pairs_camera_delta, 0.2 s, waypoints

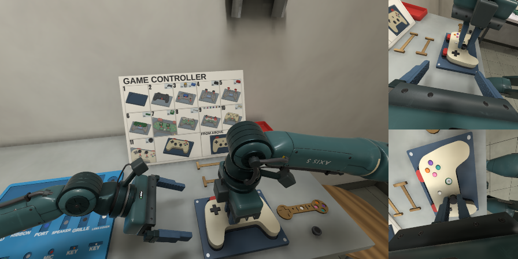R 86 194 400, 0 81 58, 17 57 -80, 19. L -29 185 403, 85 33 41, 16 57 -80, 110. Base. Head 0 36. Camera 448, 0 -81 -58

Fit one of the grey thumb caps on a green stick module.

R: position x=+0 y=-2 z=-2 grip=-7 | L: position x=+0 y=+0 z=+0 | base forward=+0 left=+0 turn_left=+0.0
